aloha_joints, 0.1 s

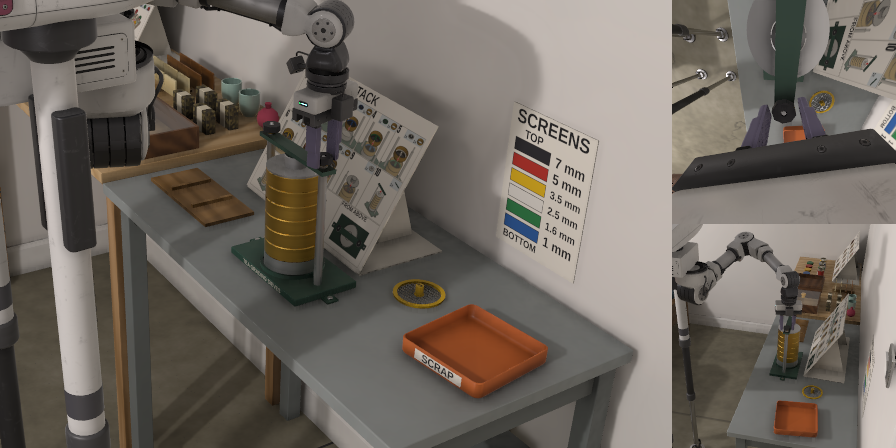R joints -69 110 88 122 72 81 -157, 641 41 257, 0 0 -100, 97 25 0, 39. Torso joints 683. Base. Camera -329 -1234 959, 55 70 -46, 80 -60 5
[-1.198, 1.913, 1.541, 2.131, 1.265, 1.418, -2.735, 0.35, 0.683, 0.000, 0.000, 0.000]

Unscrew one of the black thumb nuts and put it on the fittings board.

[-1.197, 1.859, 1.512, 2.130, 1.290, 1.463, -2.268, 0.35, 0.683, 0.000, 0.000, 0.000]
